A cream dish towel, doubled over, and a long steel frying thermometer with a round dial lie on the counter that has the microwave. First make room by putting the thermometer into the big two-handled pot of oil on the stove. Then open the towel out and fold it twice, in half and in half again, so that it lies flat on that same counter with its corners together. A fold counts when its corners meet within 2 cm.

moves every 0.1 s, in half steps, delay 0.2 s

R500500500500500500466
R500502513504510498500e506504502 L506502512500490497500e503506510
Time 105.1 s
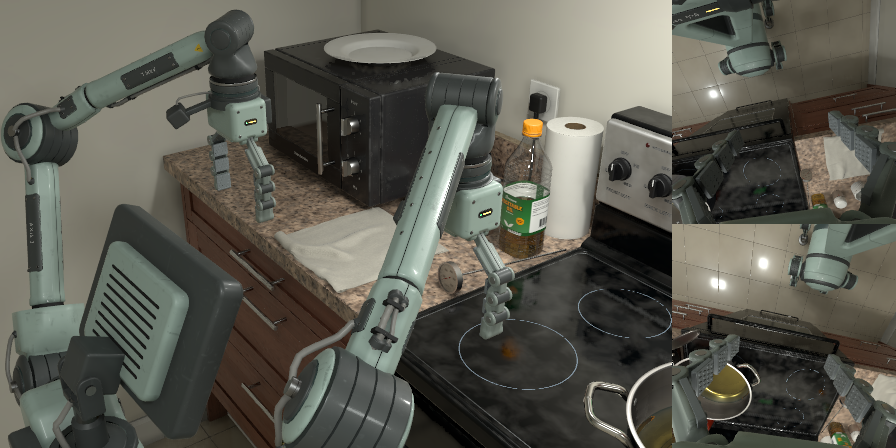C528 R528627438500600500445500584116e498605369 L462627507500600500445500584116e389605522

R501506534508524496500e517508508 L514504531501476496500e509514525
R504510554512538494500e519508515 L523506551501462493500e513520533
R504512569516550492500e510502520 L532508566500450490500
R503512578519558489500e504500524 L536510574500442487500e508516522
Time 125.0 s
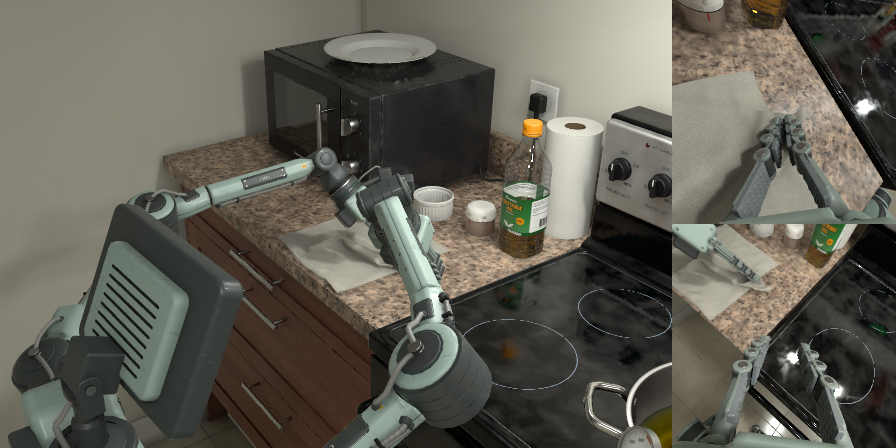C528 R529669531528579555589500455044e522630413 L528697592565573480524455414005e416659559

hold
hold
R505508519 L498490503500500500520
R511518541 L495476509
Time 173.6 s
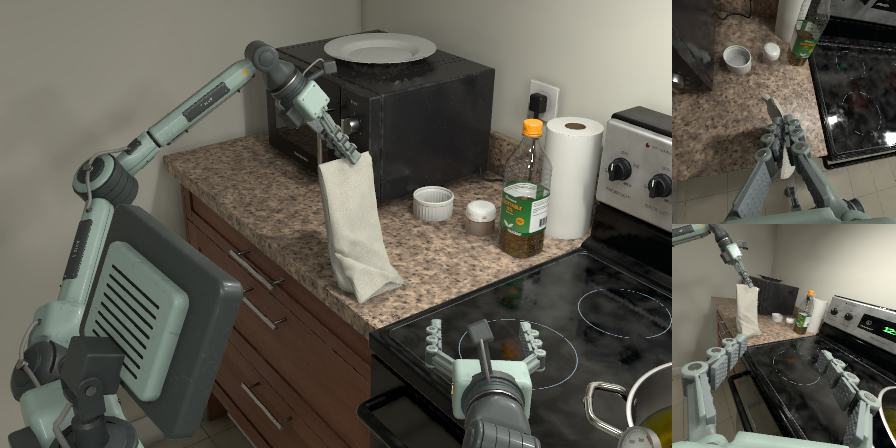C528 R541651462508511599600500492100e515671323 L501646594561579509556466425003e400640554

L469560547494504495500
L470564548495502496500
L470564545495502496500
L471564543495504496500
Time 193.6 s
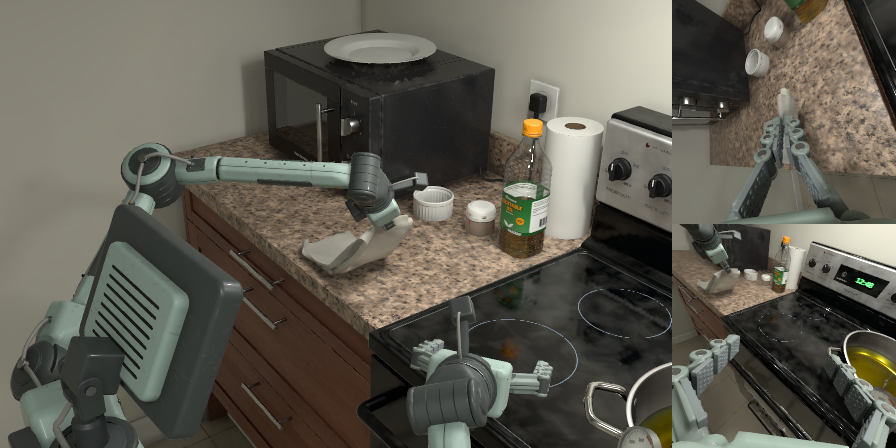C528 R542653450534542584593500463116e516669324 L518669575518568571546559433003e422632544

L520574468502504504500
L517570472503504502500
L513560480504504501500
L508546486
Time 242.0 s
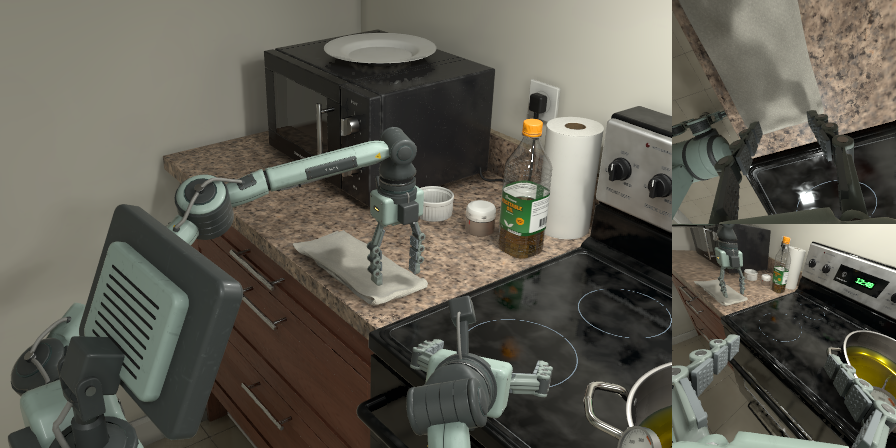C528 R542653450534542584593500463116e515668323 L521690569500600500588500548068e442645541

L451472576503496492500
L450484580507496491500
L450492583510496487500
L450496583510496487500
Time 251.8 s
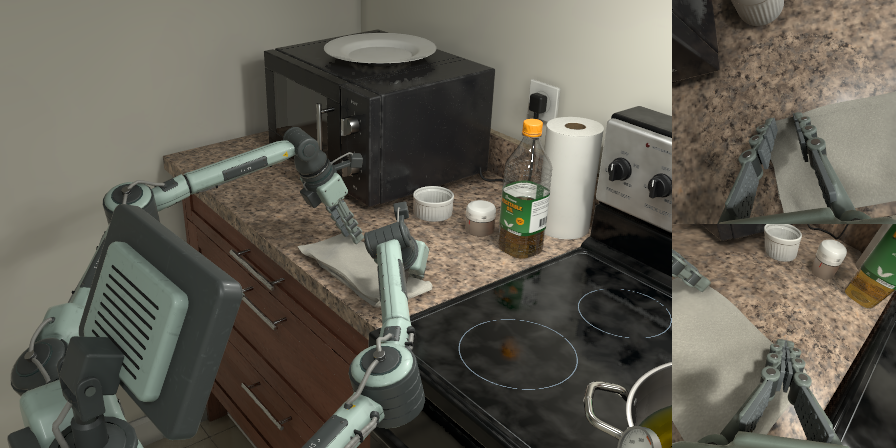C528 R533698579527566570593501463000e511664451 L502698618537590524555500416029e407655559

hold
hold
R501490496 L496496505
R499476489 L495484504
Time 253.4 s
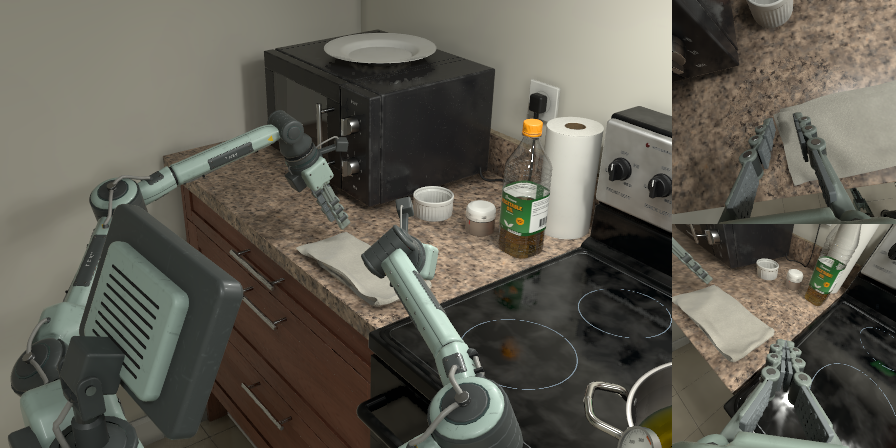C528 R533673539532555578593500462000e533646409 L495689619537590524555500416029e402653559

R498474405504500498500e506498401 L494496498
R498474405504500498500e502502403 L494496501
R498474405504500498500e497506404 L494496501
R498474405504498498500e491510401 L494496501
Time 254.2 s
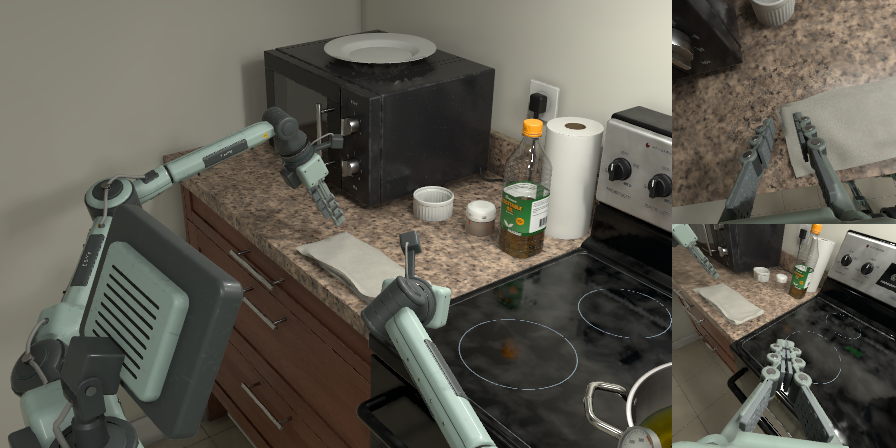C528 R532662496533547582593500463000e534648365 L492688619537590524555500416029e400653559

R500478416503500500500 L494498501
R500480429504500498500 L496498499
R500484444 L497498500
R499488459
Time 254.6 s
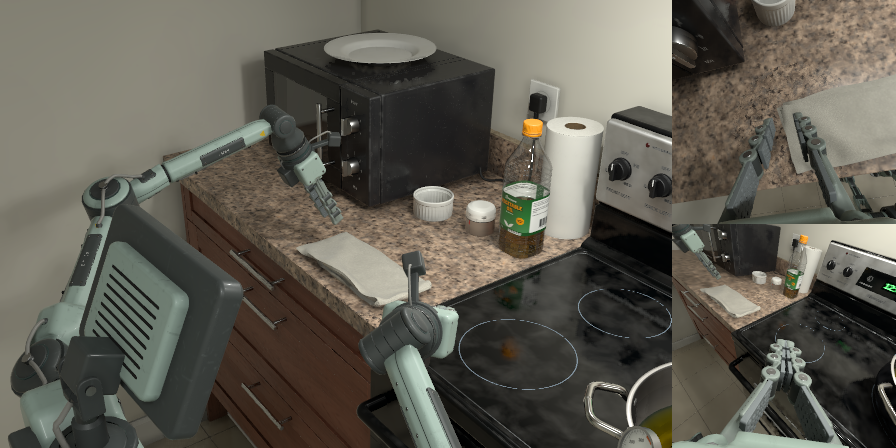C528 R531656476533543584593500463000e528654345 L491687619537590524555500416029e399653559

R499494479500500500500 L500500500
hold
hold
hold
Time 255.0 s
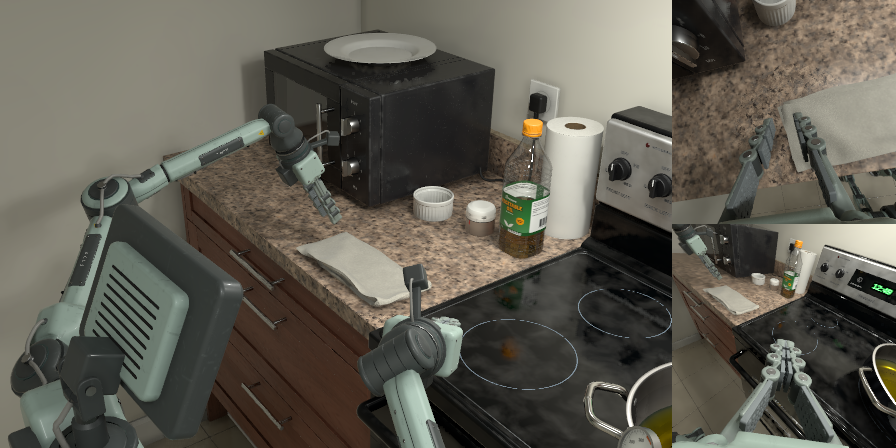C528 R531653466534542584593500463000e524658337 L491686619537590524555500416029e399653559

hold
L497500500
hold
hold
hold
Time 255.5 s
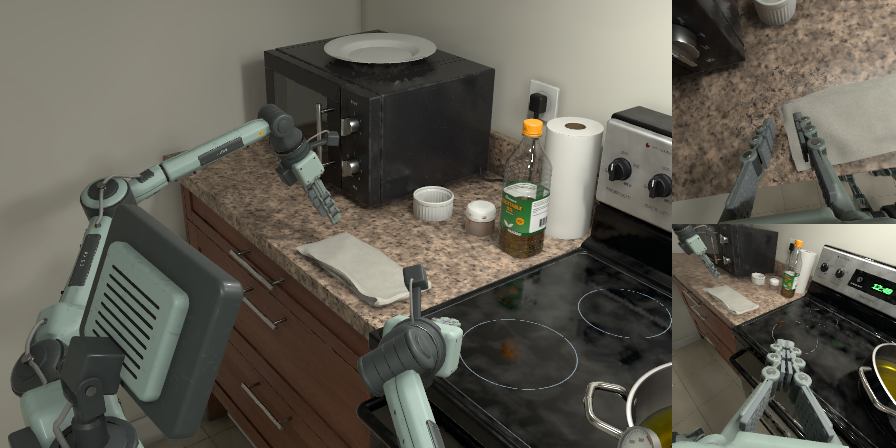C528 R531653467534542584593500463000e524658337 L490686619537590524555500417029e398653559

R500500500500500500540 L490502490502500497470
R500500500500500500540e495494496 L480506480506500492500
R498498499500500500540 L471510472508500486500
R500498500500500500540 L467512467509500485500
R500500500500500500540 L464514465511500483500
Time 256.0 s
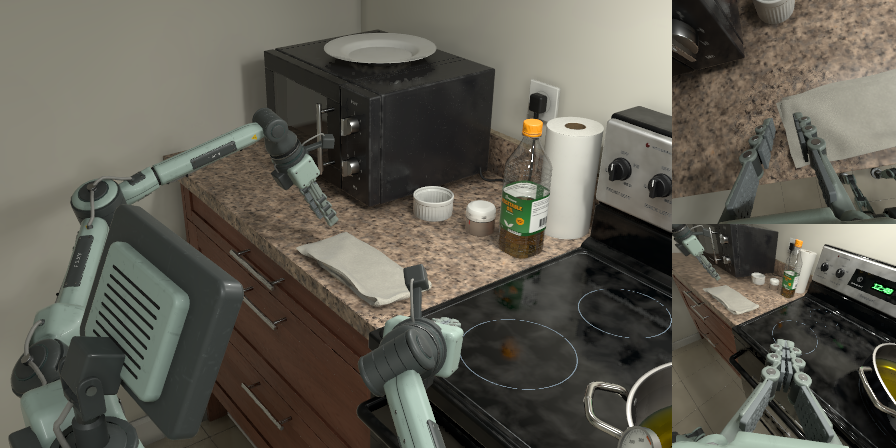C528 R531654467534542584593500463000e524658336 L488687617540588527555500417029e392654560

R500502500500500500540 L464518462511502483500
R500500500500500500540 L467524464507502485500
R500500500500500500540 L474530472504500488500
R500500500500500500540 L484532482503500492500
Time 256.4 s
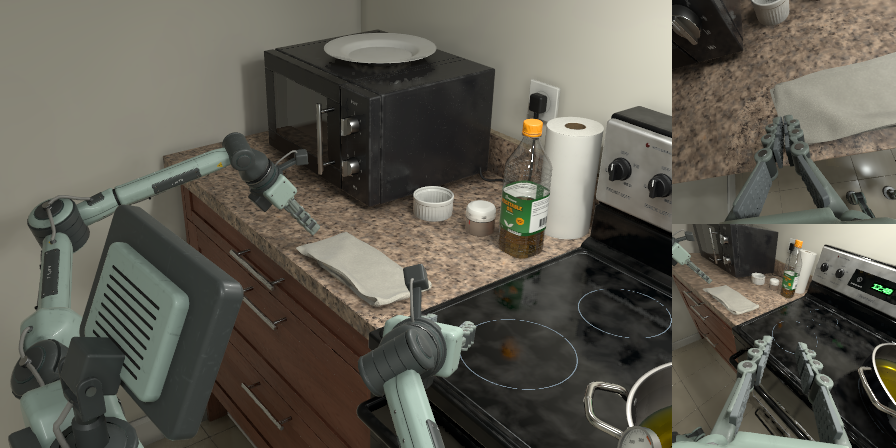C528 R531653467534542584593500463044e523658336 L480690609551579534555501417000e372663559

R500500500500500500540 L490530490502502497500
R500500500500500500529 L496524495
L498520499500500500500
hold
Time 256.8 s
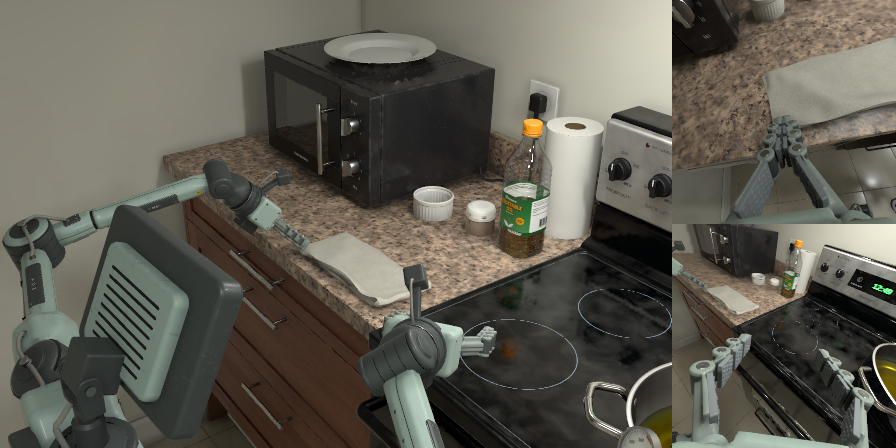C528 R531653467534542584593500463100e523658336 L476697604556574537555500416000e363670557

L500504503
L502504507
L502504507
L504504508
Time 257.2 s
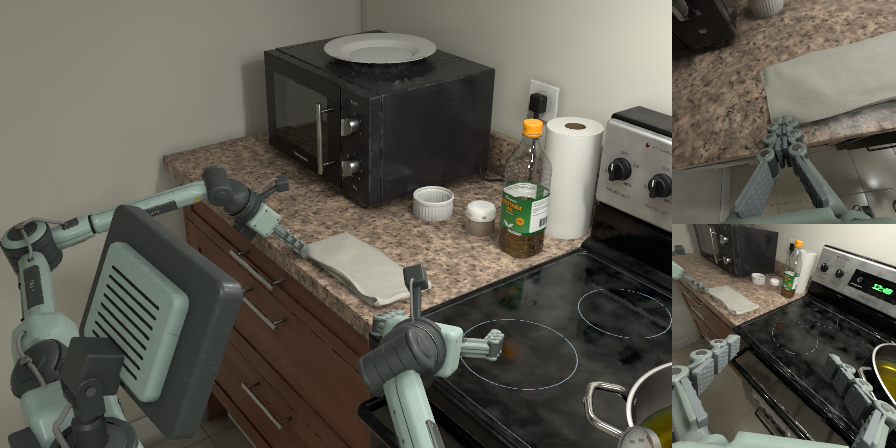C528 R531653466534542584593500463115e523658336 L476699604556574537555500416000e362671556

L503504510
L504504508
hold
L500504503
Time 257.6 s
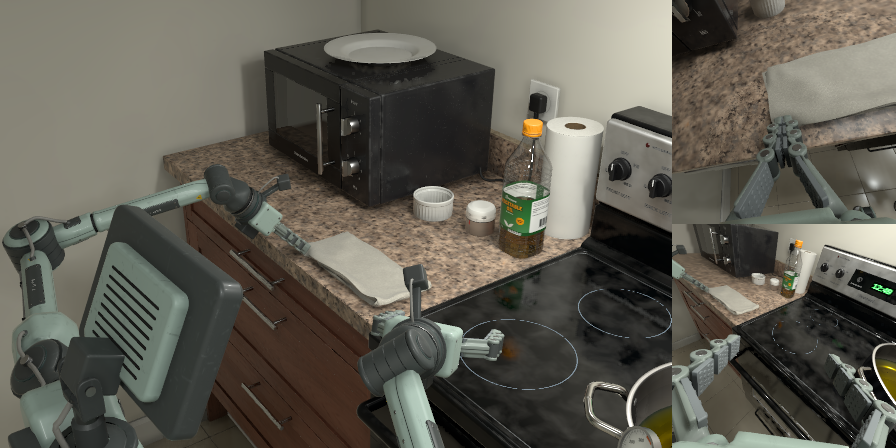C528 R531653466534542584593500463115e523658336 L477699606556574537555500416000e363671557

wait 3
L499494502
L497486500
L497474500e503488500
L496470499e501484498
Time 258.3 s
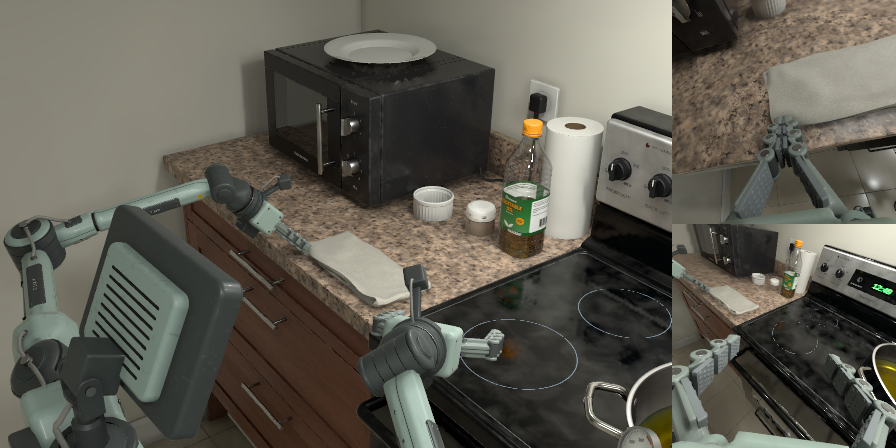C528 R531653467534542584593500463115e523658336 L477699606556574537555500416000e363671557

L497480500e498494499
hold
hold
hold
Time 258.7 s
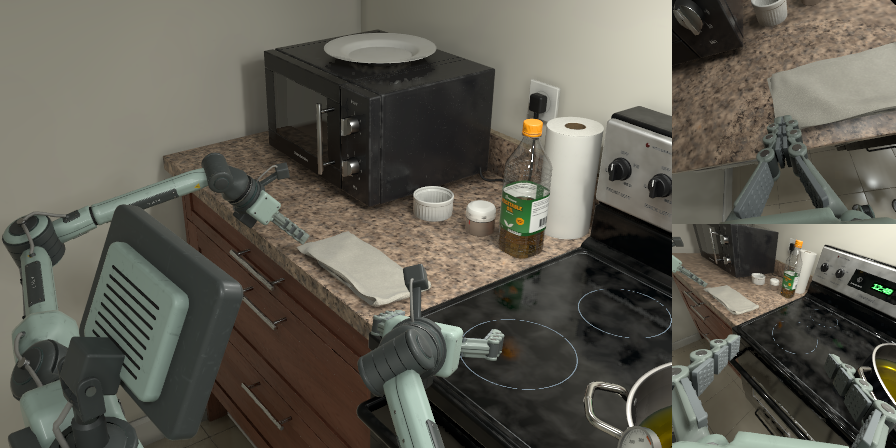C528 R531653466534542584593500463115e523658336 L476693606556574537555500416000e363669557

L497478500500500500540
L492456504500500500540
L489444504500500500540
L488440506500500500540
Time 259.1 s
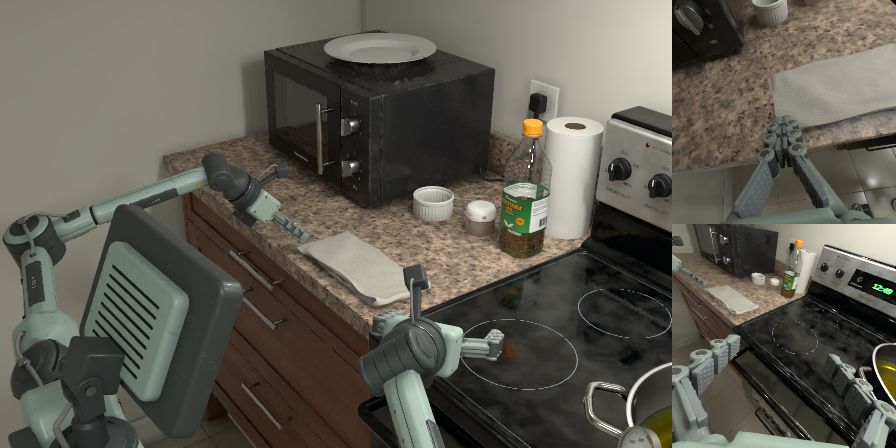C528 R531653467534542584593500463115e523658336 L476692606556574537555500416000e364668557

L488442506500500500540
L491448505500500500540
L492458504500500500540
L495468504500500500540
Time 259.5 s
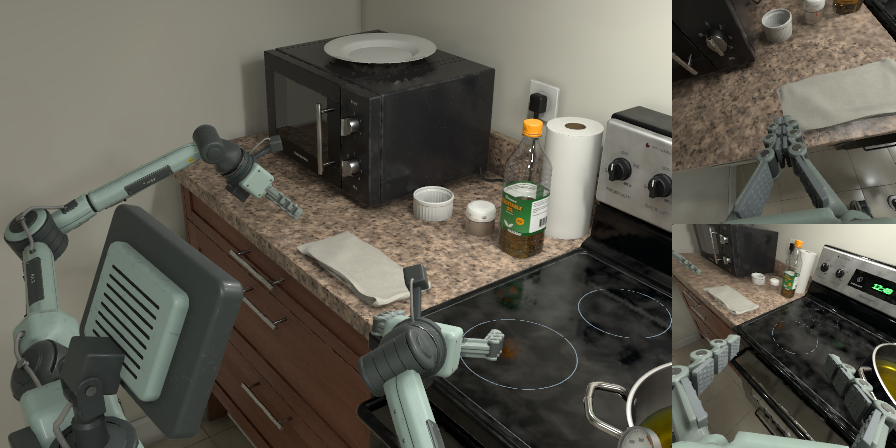C528 R531653467534542584593500463115e523658336 L473679607556574537555500416000e365666557

L498482503500498500540
L500494500500500500540
L500500500500500500540
L500502500500500500540
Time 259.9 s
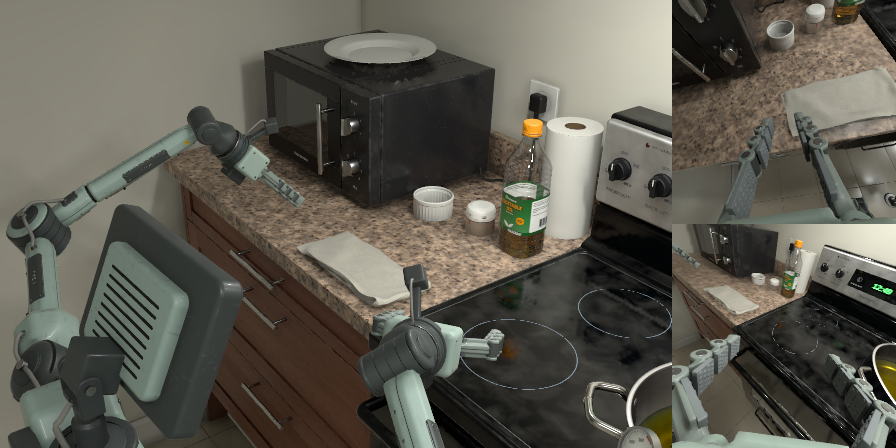C528 R531653467534542584593500463115e523658336 L472672608556574537555500416032e366663557

L500502500500500500540
L500500500500500500534
hold
hold
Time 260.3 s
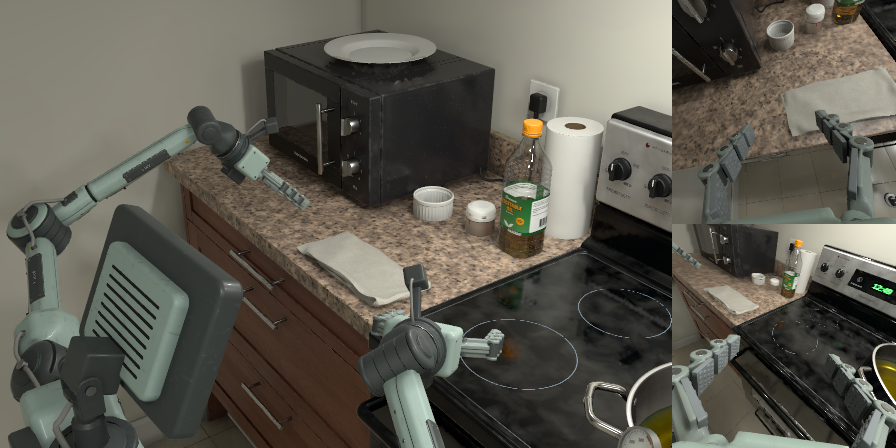C528 R531653467534542584593500463115e523658336 L472672608556574537555500416096e366663557

hold
hold
hold
hold
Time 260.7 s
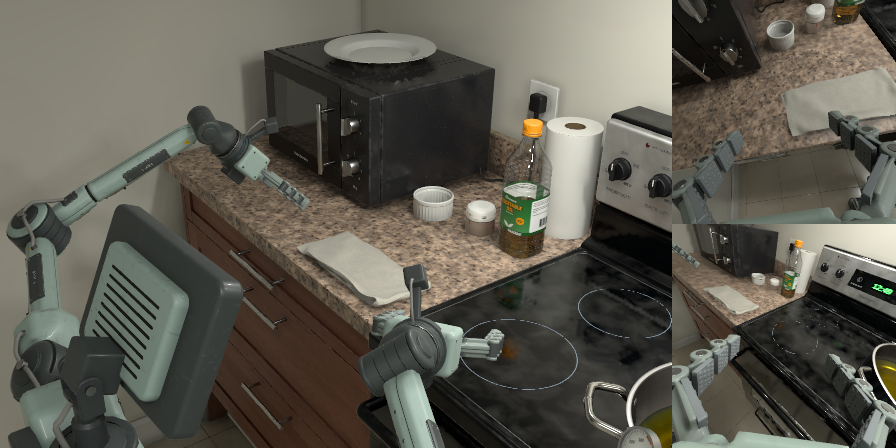C528 R531653467534542584593500463115e523658336 L472672608556574537555500416116e366663557

hold
hold
hold
hold
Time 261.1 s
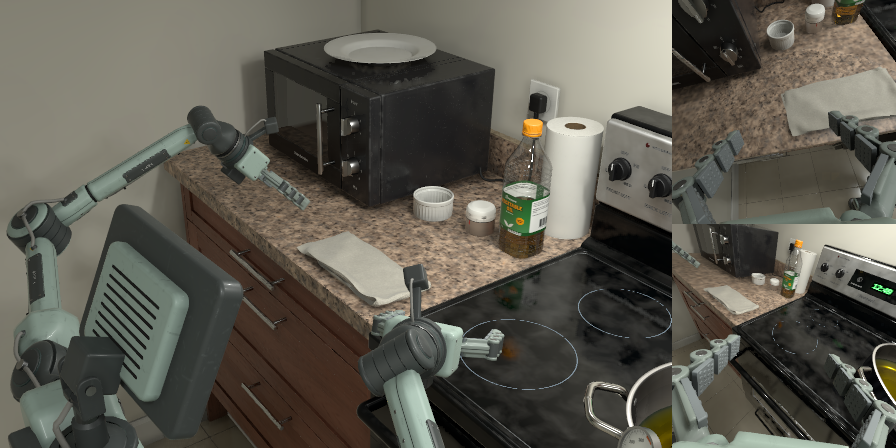C528 R531653467534542584593500463115e523658336 L472671608556574537555500416116e366663557

hold
hold
hold
hold
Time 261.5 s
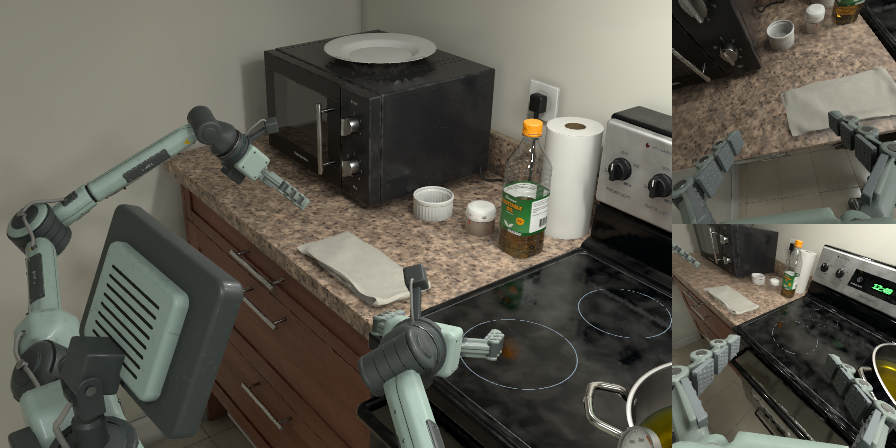C528 R531653467534542584593500463115e523658336 L472671608556574537555500416116e366663557

done
